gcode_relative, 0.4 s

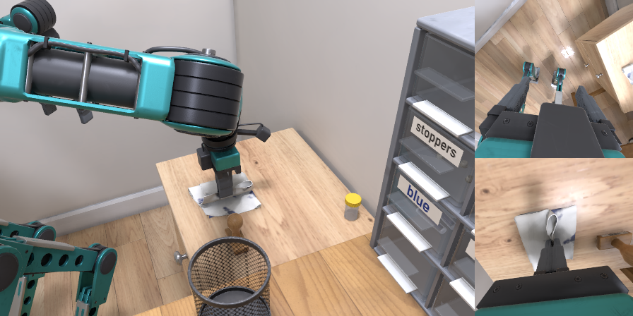R 379 -395 35, 1 0 -100, -71 -71 0, 3. L 344 -41 178, 0 0 -100, 0 -100 0, 94. Camera -202 -725 633, 71 36 -61, 41 -91 -6

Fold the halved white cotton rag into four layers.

T1 G91 G1 X-2.2 Y-3.1 Z-11.5
T2 G91 G1 X0.0 Y0.1 Z0.0
